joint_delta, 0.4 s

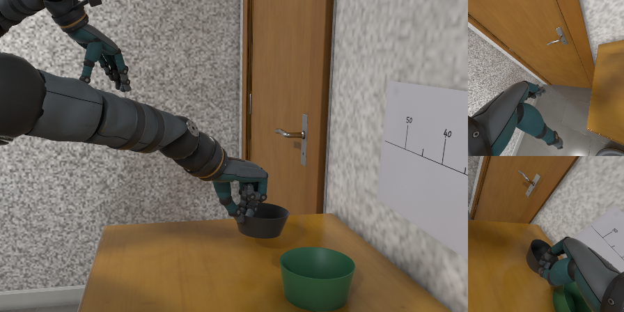R joints 70 118 -85 122 60 -24 39, 363 -450 95, 28 -5 -96, 94 -18 28, 0, tips 16 38 124, 24 52 125, 9 52 125, -10 42 57, -22 41 51. L joints 127 6 -80 94 91 -100 89, 375 -76 307, 0 0 -100, -100 0 0, 96, tips 15 12 123, 21 -106 124, 4 -106 125, -13 -107 122, -28 -104 102. Torso joints 705. Camera -254 -854 351, 81 56 -20, 57 -82 1

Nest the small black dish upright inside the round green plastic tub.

R450542648377875388178500t502521492i498491496m497489494r500501499l500501500 L499499499499499501500500
